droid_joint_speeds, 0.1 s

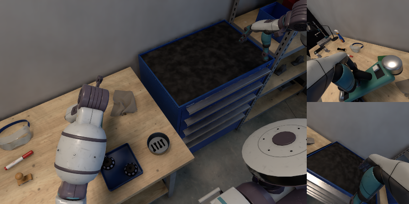R joints 147 67 -62 118 -90 104 -131, 590 -321 329, 0 0 -100, 100 0 0, 119, tips 21 -13 152, 30 130 154, 6 130 155. L joints 142 71 -73 109 73 -114 93, 674 464 231, 6 -19 -98, -47 -87 14, 0, tips 21 -52 151, 32 -63 152, 6 -60 151. Torso joints 280. Camera 121 438 1032, 51 -26 -82, -49 -87 -3

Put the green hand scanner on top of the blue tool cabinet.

[-0.02, 0.01, -0.01, 0.02, 0.00, -0.01, 0.00, 0.00, 0.000, 0.000, 0.000, 0.000, 0.000, 0.000, 0.000, 0.000, 0.000, -0.08, -0.30, 0.04, 0.08, 0.04, 0.14, 0.07, 1.00, 0.000, 0.000, 0.000, 0.000, 0.000, 0.000, 0.000, 0.000, 0.000, 0.009]
